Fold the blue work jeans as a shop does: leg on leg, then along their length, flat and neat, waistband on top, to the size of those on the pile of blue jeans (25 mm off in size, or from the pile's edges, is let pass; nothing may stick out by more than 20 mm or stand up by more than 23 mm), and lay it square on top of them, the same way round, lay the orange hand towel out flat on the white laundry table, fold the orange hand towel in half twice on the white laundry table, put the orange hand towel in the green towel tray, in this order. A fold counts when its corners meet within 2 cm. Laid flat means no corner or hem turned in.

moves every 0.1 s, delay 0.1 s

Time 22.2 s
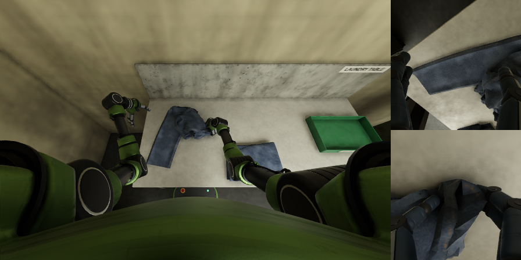C563 R527738371499600501557501418043t500471643i512530645m488531645e547646278 L405683369499600501562500578126t500575645i512426647m488426647e427645278 E500563

Rt500502501i500497500m500495500
Rt500500502i500499501m500497501
R501501498
Rt500499501
R501502499t500500501
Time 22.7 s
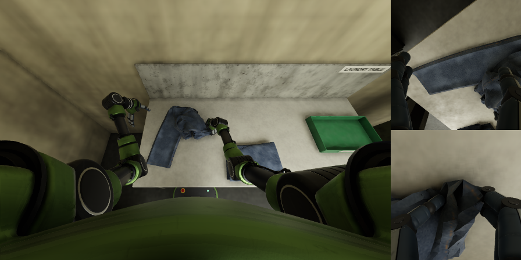C563 R527738372499600501557501418034t500474644i512525646m488526646e547646278 L405683369499600501562500578126t500575645i512426647m488426647e427645278 E500563

hold
R501501499t500499501i500501501m500501500
Rt500494501i500505501m500504500
Rt500491500i500508500m500508500
Rt500491501i500508500
Rt500492501m500505500
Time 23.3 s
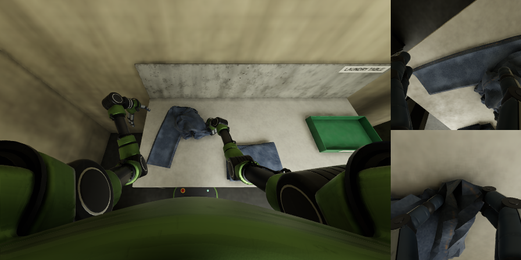C563 R527738372499600501557501418041t500471645i512529647m488529647e547646278 L405683369499600501562500578126t500575645i512426647m488426647e427645279 E500563

Rt500493501
hold
Rt500499500i500498500m500498500
Rt500504500i500495500m500495500
Rt500506500i500493500m500494500
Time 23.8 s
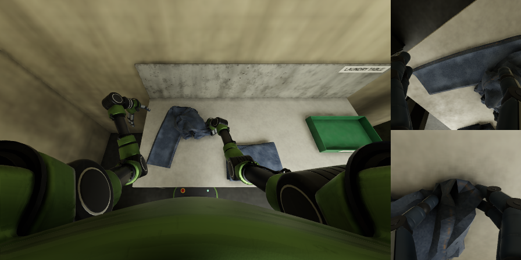C563 R527738372499600501557501418052t500465645i512533647m488533647e547646278 L405683369499600501562500578126t500575645i512426647m488426647e427645279 E500563

Rt500512500i500488500m500488500
Rt500505500i500495500m500495500
R501501498t500505500i500495500m500495500
Rt500504500i500495500m500495500
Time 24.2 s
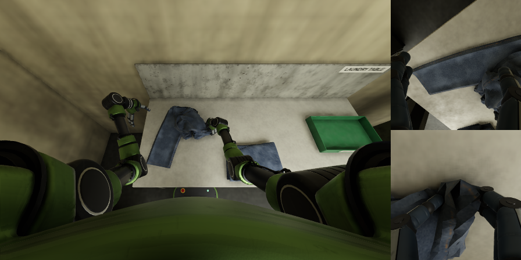C563 R527738372499600501557501418036t500472645i512524647m488525647e547646278 L405683369499600501562500578126t500575645i512426647m488426647e427645278 E500563

hold
Rt500505500i500495500m500494500
Rt500505500i500495500m500494500
Rt500500501i500495500m500494500
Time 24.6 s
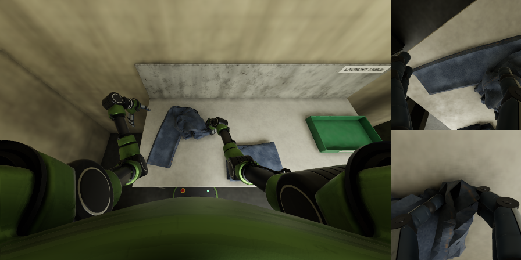C563 R527738372499600501557501418029t500474645i512519647m488521647e547646278 L405683369499600501562500578126t500575645i512426647m488426647e427645278 E500563

Rt500499500i500495500m500494499
Ri500495500m500493499
Ri500495500m500493499
Ri500494500
Ri500494500m500494500
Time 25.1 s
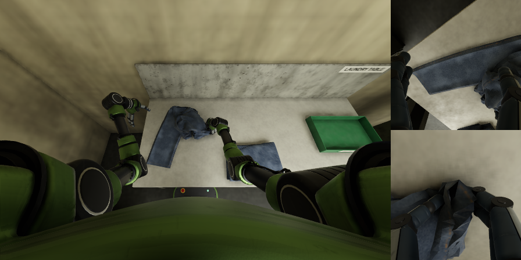C563 R527738372499600501557501418024t500473645i512513647m488515647e547646278 L405683369499600501562500578126t500575645i512426647m488426647e427645279 E500563

Ri500494499m500494499
Ri500494499m500494499
Ri500494499m500493499
Ri500495500m500493499
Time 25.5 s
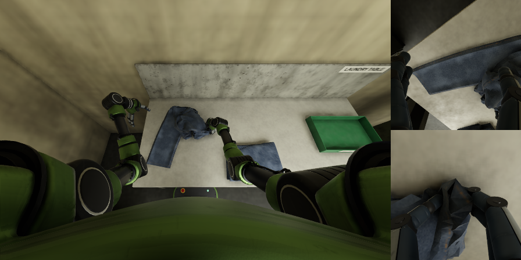C563 R527738372499600501557501418020t500473645i512507647m488512647e547646278 L405683369499600501562500578126t500575645i512426647m488426647e427645279 E500563

Ri500495500
Ri500495500m500493499
Rm500493499
Rt500500501m500493499
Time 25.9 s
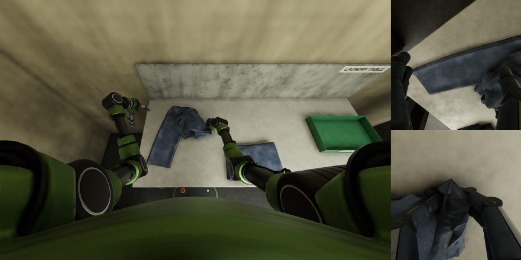C563 R527738372499600501557501418016t500472645i512503647m488508647e547646278 L405683369499600501562500578126t500575645i512426647m488426647e427645279 E500563

Rt500504499i500496498m500495497
Rt500515496i500489494m500488494
Rt500525491i500482490m500481490
Rt500526490i500482490m500480490
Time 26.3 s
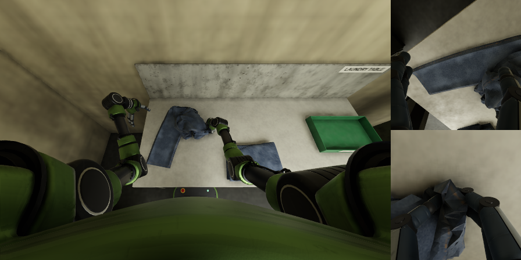C563 R527738372499600501557501418008t500476645i512497645m488503646e547646278 L405683369499600501562500578126t500575645i512426647m488426647e427645279 E500563

hold
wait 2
R502496498
R503490497
R505483498501501500500
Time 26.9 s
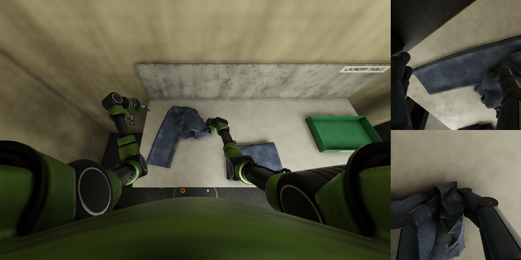C563 R527738372499600501557501418004t500477644i512496645m488500645e547646278 L405683369499600501562500578126t500575645i512426647m488426647e427645278 E500563

R506475499502501501500
R508467500502500502500
R510461500503500502500
R512457501503500502500
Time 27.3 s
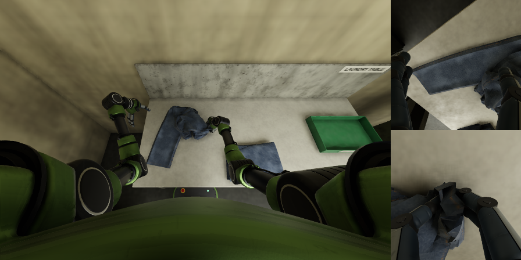C563 R529731371498600502557503418004t500477644i512495644m488500645e548648273 L405683369499600501562500578126t500575645i512426647m488426647e427645278 E500563

R513456501503500502500
R514455502503500503500
R514456501
R516456500503500502500
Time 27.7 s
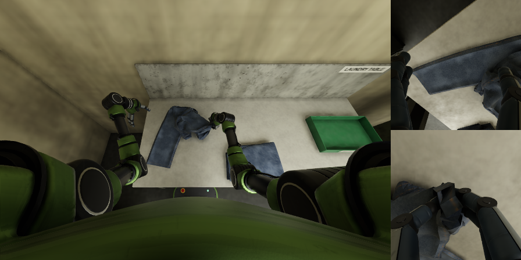C563 R533717372496600506557507418003t500477644i512495644m488500645e550649268 L405683369499600501562500578126t500575645i512426647m488426647e427645278 E500563

R517457499503500502500i500487492
R520459499503500502500
R523460499502500502500
R526461501503500503500
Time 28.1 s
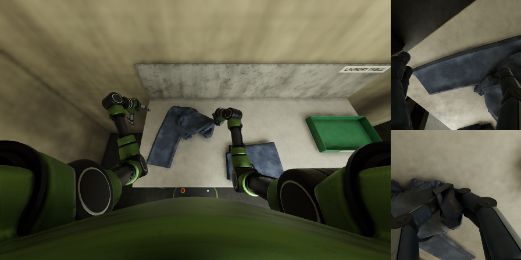C563 R538703372494599509556511418003t500477644i512494644m488500645e551650265 L405683369499600501562500578126t500575645i512426647m488426647e427645278 E500563

R529462501503500503500
R531463502504500503500
R532464502504500503500
R532466502504500503500m500484491
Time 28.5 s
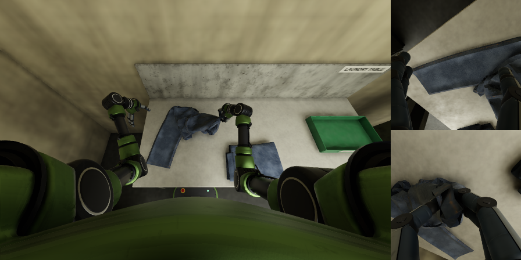C563 R546691373491599512556516419003t500477644i512494644m488500645e553650265 L405683369499600501562500578126t500575645i512426647m488426647e427645278 E500563

R533467502504500503500
R533467501504500503500
R532468501504500503500
R533468501504500503500
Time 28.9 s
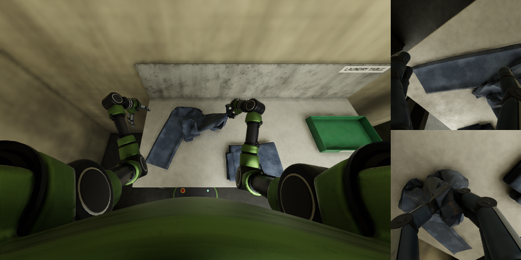C563 R557680374487598517555521420003t500477644i512494643m488500645e556649266 L405683369499600501562500578126t500575645i512426647m488426647e427645278 E500563

R533468501504500503500
R534467501504500503500
R534468500504500502500
R535467500504500502500
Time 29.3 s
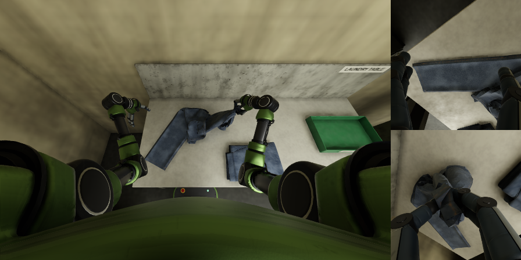C563 R567670374484596522555527421002t500477644i512494643m488500645e559648269 L405683369499600501562500578126t500575645i512426647m488426647e427645278 E500563

R535468500504500503500
R535468500503500503500
R535468501503500503500
R535468502503500503500
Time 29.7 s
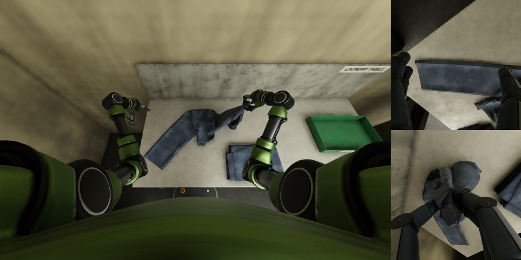C563 R578660375482595526554532422002t500477644i512493643m488500645e564647273 L405683369499600501562500578126t500575645i512426647m488426647e427645278 E500563

R534468502504500503500
R534467502504500503500
R533467501504500503500
R530470500
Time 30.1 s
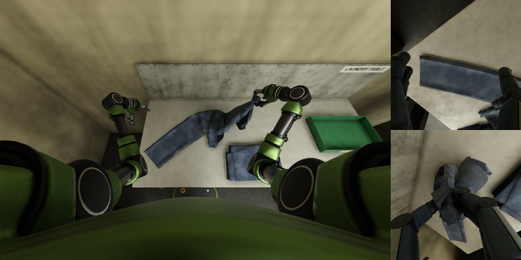C563 R589650376479593530553536423002t500478644i512493643m488500645e570644278 L405683369499600501562500578126t500575645i512426647m488426647e427645278 E500563

R525473500503500502500
R520479500
R515484500502500502500
R509489499
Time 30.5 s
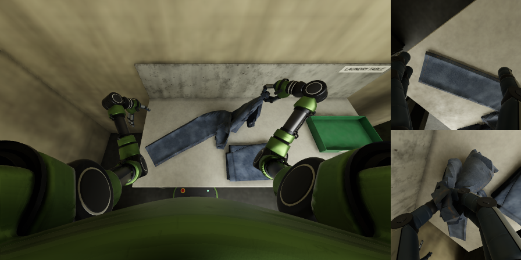C563 R598642376477592532552540424002t500478644i512493643m488500645e576640282 L405683369499600501562500578126t500575645i512426647m488426647e427645278 E500563

hold
hold
hold
hold
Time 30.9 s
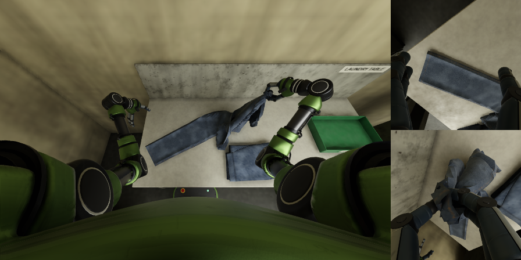C563 R601640376476591533552541425002t500478644i512493643m488500645e578639283 L405683369499600501562500578126t500575645i512426647m488426647e427645278 E500563

hold
R500498499
hold
hold
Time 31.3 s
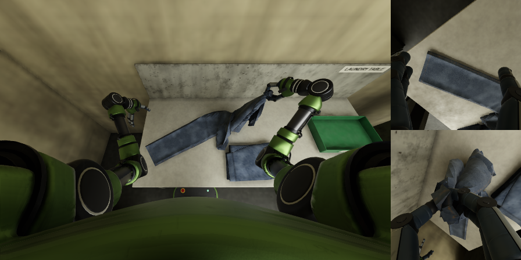C563 R601640376476591533552541425002t500478644i512493643m488500645e578639283 L405683369499600501562500578126t500575645i512426647m488426647e427645278 E500563

hold
hold
hold
hold
